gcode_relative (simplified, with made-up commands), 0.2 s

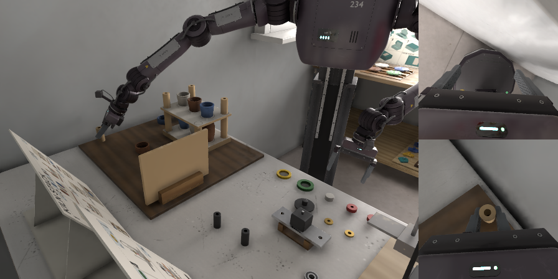R 456 -813 747, 37 -52 -77, -82 -58 0, 27. L 213 115 680, 22 -19 -96, 5 -98 20, 110. Base. Camera 1225 82 1322, -78 -40 -49, -45 89 -1

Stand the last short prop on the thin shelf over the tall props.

T1 G91 G1 X0.6 Y-0.4 Z13.2 A0.2 B0.1 C0.0 S20.1
